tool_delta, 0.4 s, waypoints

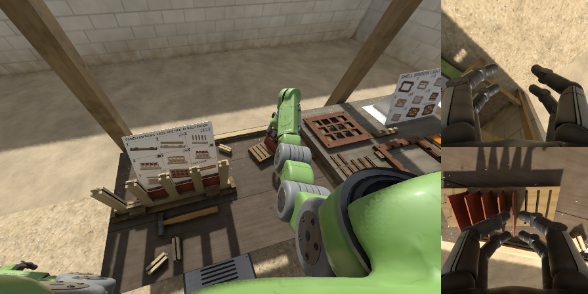R 301 661 580, 0 100 0, -86 0 -52, 11, tips 19 -14 147, 18 14 147, -18 14 147, -18 -14 147. L -721 785 -39, -15 99 1, -85 -13 51, 50, tips 18 33 147, 18 -33 146, -18 -33 146, -18 33 147. Base. Head -14 53. Camera 1541, 0 80 61, 100 0 0

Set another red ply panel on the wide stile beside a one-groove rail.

R499505542505500501501t500500500i500500500m500500500r500501500 L499501500t500500500i500500500m500500500r500500500 B500500500
